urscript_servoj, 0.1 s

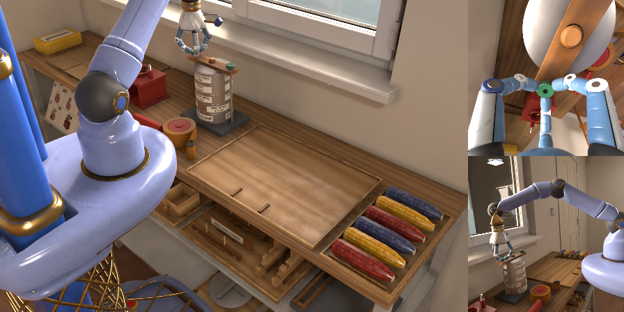R joints -14 50 26 65 -21 68 -135, 580 272 967, 0 0 -100, -100 10 0, 23, tips 0 -21 132, 17 9 133, -16 9 133. Torso joints 556. Base. Camera -382 -800 1591, 59 55 -59, 68 -74 -2
servoj([-0.2464, 0.8810, 0.4516, 1.1420, -0.3746, 1.1951, -2.3566])
rq_move(213)
set_thumb([0.000, -0.021, 0.132])
set_index([0.017, 0.009, 0.133])
set_middle([-0.016, 0.009, 0.133])
set_torso([0.556])
set_base([0.000, 0.000, 0.0000])

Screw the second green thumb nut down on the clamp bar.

servoj([-0.2909, 0.8705, 0.3656, 1.1365, -0.3036, 1.1856, -1.9745])
rq_move(242)
set_thumb([0.000, -0.010, 0.124])
set_index([0.001, 0.001, 0.120])
set_middle([-0.002, 0.001, 0.120])
set_base([0.000, 0.000, -0.0003])
